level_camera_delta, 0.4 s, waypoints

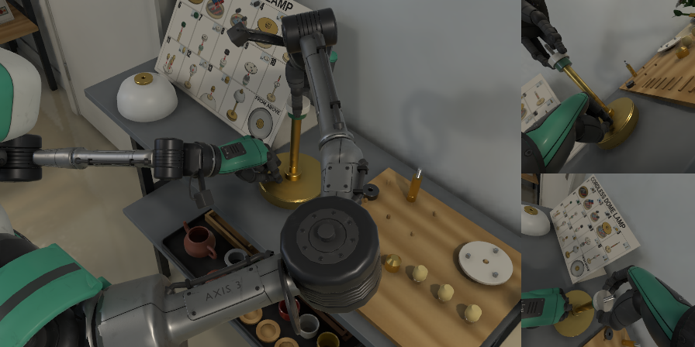R 72 569 753, 1 100 0, 16 0 99, 36, tips 15 19 125, 24 70 126, 6 70 126, -10 43 56, -22 42 51. L 29 749 730, 47 86 20, -79 51 -33, 0, tips 9 -54 119, 16 -58 127, 6 -44 70, -10 -42 61, -21 -40 56. Base. Camera 770, 1 71 71, 100 -1 0

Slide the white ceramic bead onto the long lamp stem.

R504492502499500500506t500498500i500502500m500504500r500500500l501499501 L501522503498499504501t506506504i502516495m500501500r500500499l500500499 B500500500
